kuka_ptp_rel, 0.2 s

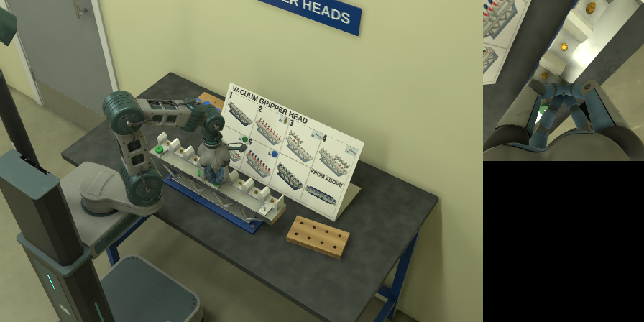R joints 72 -46 -10 134 0 56 162, 332 -269 154, 0 0 -100, -99 16 0, 9, tips 0 -14 158, 13 0 158, 0 14 158, -13 0 158. Torso joints 591. Base. Camera -649 -1170 1579, 55 44 -71, 60 -80 -3

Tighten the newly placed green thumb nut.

PTP_REL {A1 0.40, A2 -0.49, A3 -0.13, A4 -0.46, A5 -0.08, A6 0.51, A7 -3.36}
GRIP(21.4)
SET_thumb({thumb_x 0.0, thumb_y -9.3, thumb_z 0.8})
SET_index({index_x 7.9, index_y 0.0, index_z -0.5})
SET_middle({middle_x 0.0, middle_y 7.9, middle_z -0.3})
SET_ring({ring_x -9.7, ring_y 0.0, ring_z 0.1})
